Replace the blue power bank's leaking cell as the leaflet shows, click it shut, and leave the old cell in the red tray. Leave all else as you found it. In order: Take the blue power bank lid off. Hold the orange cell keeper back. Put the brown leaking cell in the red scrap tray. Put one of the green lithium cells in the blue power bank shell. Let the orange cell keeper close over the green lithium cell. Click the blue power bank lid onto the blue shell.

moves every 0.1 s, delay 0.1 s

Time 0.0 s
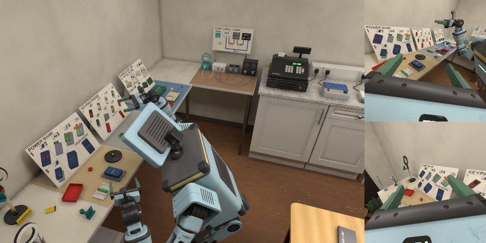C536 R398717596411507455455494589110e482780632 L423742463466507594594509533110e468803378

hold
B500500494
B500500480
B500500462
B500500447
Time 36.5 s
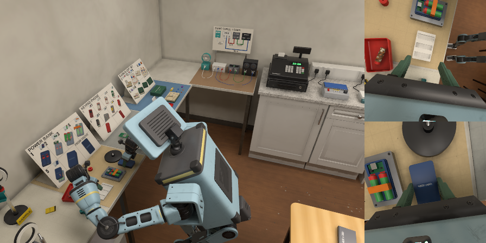C536 R402804557468594511533500595057e453761619 L373780486513591540595500470070e414763413

R498470496
R490471485e485483486
R481479472e476486475
R475489462e471492465
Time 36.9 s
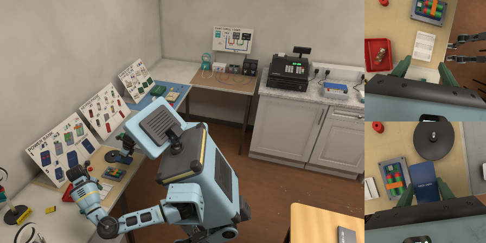C536 R398792552468594511532500595057e450756616 L374780486513591540595500470070e414763413

R474497459e472497462
R477503464e478500466
R481507471e484502472
R488508483
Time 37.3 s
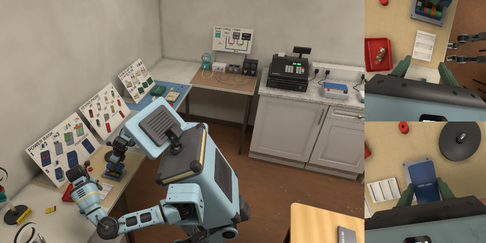C536 R388792536468594511533499595057e438753600 L373780485513591540595500470070e414763413

R496509494
hold
R500503500
R500501500500499500500
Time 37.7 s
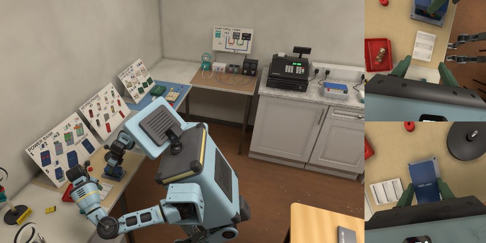C536 R386794533468594511532500595057e436755596 L373780486513591540595500470070e414763413

hold
hold
hold
R499502500503500499500
R497504500506501498500
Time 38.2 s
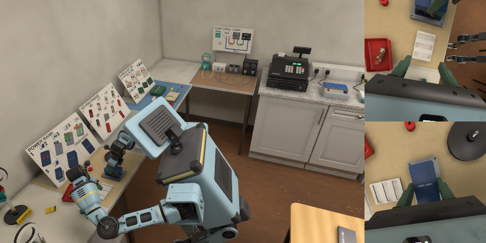C536 R386795533468594511532500595057e436755596 L373780486513591540595500470070e414763413

R498505500
R499505500
R500504501
R500503501499500499500
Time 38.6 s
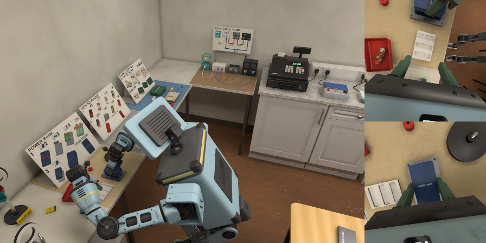C536 R385797533470594516532494594057e434755593 L373780485513591540595500470070e414763413

R500504501497500499500
R499505501495500499500
R500506501495500499500
R500505500497500499500
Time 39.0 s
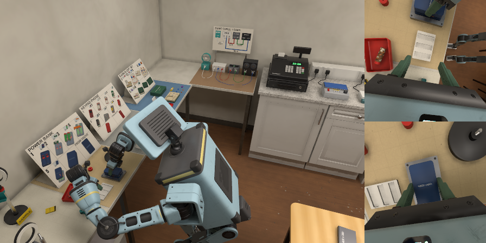C536 R385798533471595512532498595057e435756595 L373780485513591540595500470070e414763413

R501504499
R501502499500500501500
R501502500501500503500
R501502500501499503500
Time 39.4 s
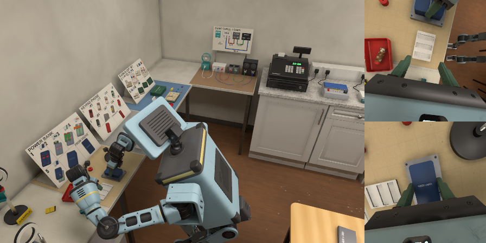C536 R385800533471595510532500595057e436758596 L373780485513591540595500470070e414763413

R501502500500500502500
hold
R500500499500500500500
hold
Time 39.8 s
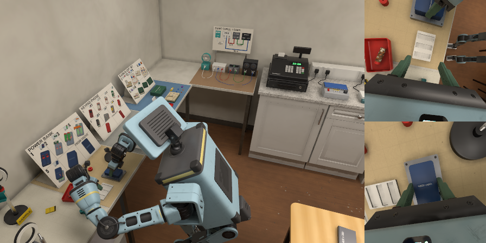C536 R386801533468594510532501595057e436758597 L373780486513591540595500470070e414763413

R500501500
R500504500
R500507501
R500509501
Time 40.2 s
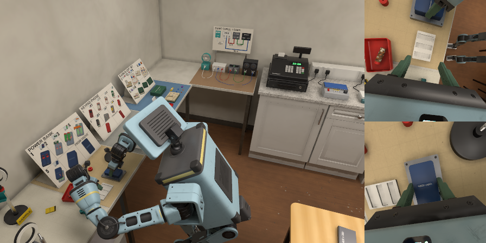C536 R386801533467594511532500595057e436758596 L374780486513591540595500470070e414763413

R500511501
R501511500
hold
R501507500
R501502500
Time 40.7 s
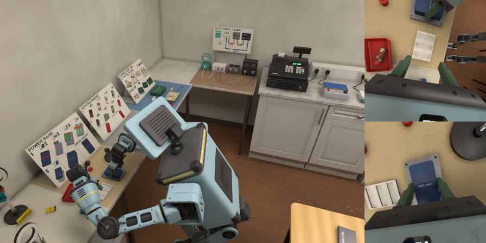C536 R386801533467594511532500595057e436759596 L374780485513591540595500470070e414763413

R501500500
R501498500 L500499500
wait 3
R501500500
R501501500500500500521
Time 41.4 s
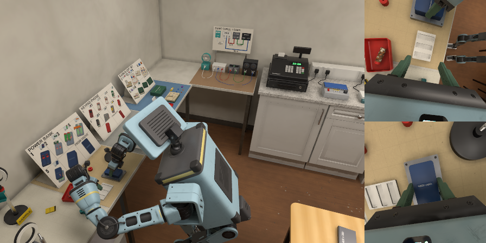C536 R386801534468594511532500595057e436758597 L373780486513591540595500470070e414763413

R501502500
hold
hold
R499499500
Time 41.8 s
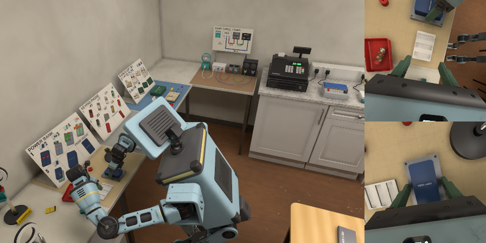C536 R386801533468594511532500595078e436759597 L373780486513591540595500470070e414763413

R499497500
R500494500
R500485500
R501474500
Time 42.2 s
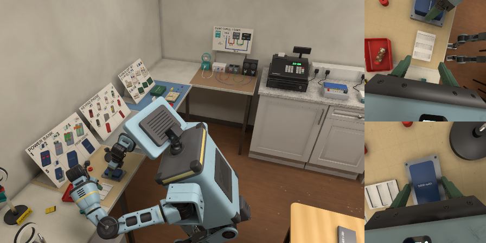C536 R386800533468594511532500595078e436758597 L373780486513591540595500470070e414763413

R506464498
R511459496e500470500
R512463495e501465499
R511471496e502470499
